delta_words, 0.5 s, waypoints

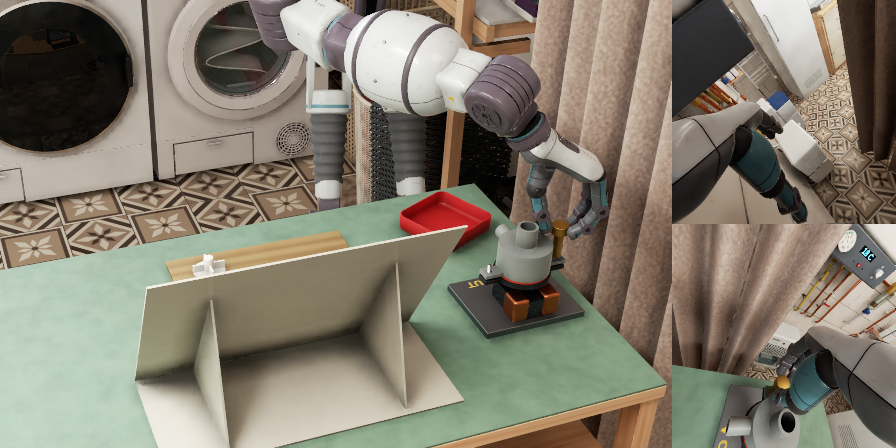R 361 892 1429, -1 100 0, 100 1 2, 20, tips 22 38 153, 33 80 154, 9 77 154. L 945 836 1779, 0 100 0, -12 0 99, 119, tips 21 13 152, 30 -130 154, 6 -130 154. Camera 1035, 1 53 85, 100 -2 0

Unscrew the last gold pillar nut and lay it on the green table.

R right 1 up 1 away 3 cw 40 tipright 1 open 3t501500500i499501500m500502500 L away 1
